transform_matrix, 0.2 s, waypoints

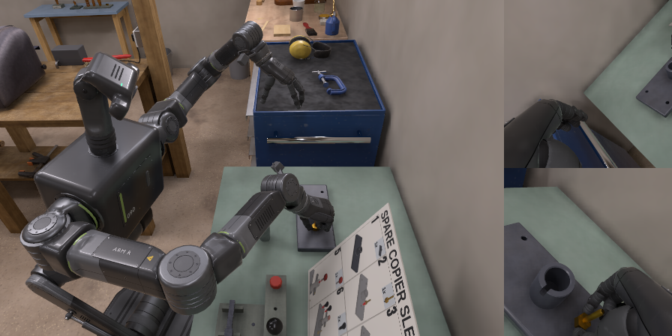R 570 129 856, -1 6 -100, 87 49 2, 9, tips 16 31 124, 16 64 125, 7 45 70, -10 42 61, -22 41 55. L 393 430 1059, 0 0 -100, -100 0 0, 96, tips 15 12 123, 21 -106 124, 4 -106 125, -13 -107 122, -28 -104 102. Base. Camera 644 -535 1617, -27 72 -64, 95 31 -6
right matrix: -0.487 0.873 -0.013 0.570 0.871 0.487 0.060 0.129 0.059 0.018 -0.998 0.856; gripper: 0.009; thumb: 0.016 0.031 0.124; index: 0.016 0.064 0.125; middle: 0.007 0.045 0.070; ring: -0.010 0.042 0.061; little: -0.022 0.041 0.055
left matrix: 0.000 -1.000 -0.002 0.393 -1.000 0.000 -0.001 0.430 0.001 0.002 -1.000 1.059; gripper: 0.096; thumb: 0.015 0.012 0.123; index: 0.021 -0.106 0.124; middle: 0.004 -0.106 0.125; ring: -0.013 -0.107 0.122; little: -0.028 -0.104 0.102
base: 0.000 0.000 0.000

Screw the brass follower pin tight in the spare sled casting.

right matrix: -0.487 0.873 -0.014 0.569 0.872 0.487 0.059 0.129 0.059 0.017 -0.998 0.856; gripper: 0.014; thumb: 0.015 0.027 0.124; index: 0.017 0.068 0.125; middle: 0.007 0.045 0.069; ring: -0.010 0.042 0.060
left matrix: 0.000 -1.000 -0.002 0.393 -1.000 0.000 -0.002 0.430 0.002 0.002 -1.000 1.058
